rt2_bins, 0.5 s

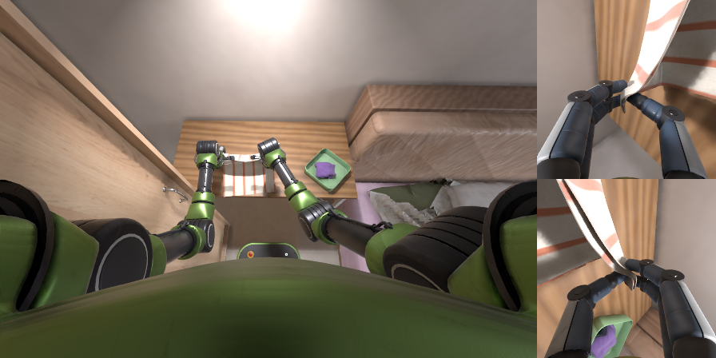R 622 -1 930, 71 0 -71, 71 0 71, 0, tips 0 -6 141, 12 7 144, -12 6 144. L 618 243 931, 71 0 -71, -71 0 -71, 0, tips 0 5 141, 12 -7 144, -12 -7 144. Base. Head 0 66. Camera 94 1 1789, 40 0 -91, 0 -100 0

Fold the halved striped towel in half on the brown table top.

0 103 127 117 128 128 128 255 128 128 128 128 128 128 128 128 128 96 128 118 128 128 128 255 128 128 128 128 128 128 128 128 128 128 128 128 128 128
